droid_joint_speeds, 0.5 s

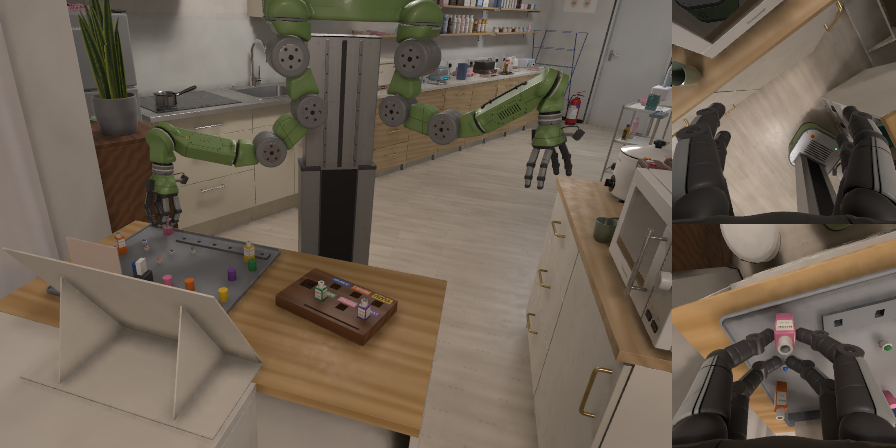R joints 84 -23 57 71 145 120 8, 150 -588 56, 12 -12 -99, 67 74 -1, 21, tips 18 -17 147, 18 20 147, -18 9 146, -18 -11 147. L joints 45 -16 85 59 66 -154 137, 391 509 254, 15 15 -98, 46 -89 -6, 126, tips 18 74 147, 18 -74 147, -18 -74 147, -18 74 147. Torso joints 808. Base. Camera 1476 -318 672, -88 18 -43, 18 98 4

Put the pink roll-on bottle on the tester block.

[0.00, -0.03, 0.10, 0.01, -0.08, 0.13, -0.07, 0.99, 0.000, 0.027, -0.012, 0.000, -0.041, -0.018, 0.000, -0.039, -0.019, 0.000, 0.042, -0.020, 0.00, 0.00, 0.00, 0.00, 0.00, 0.00, 0.00, 0.00, 0.000, 0.000, 0.000, 0.000, 0.000, 0.000, 0.000, 0.000, 0.000, 0.000, 0.000, 0.000, 0.000, 0.000, 0.000, 0.000]
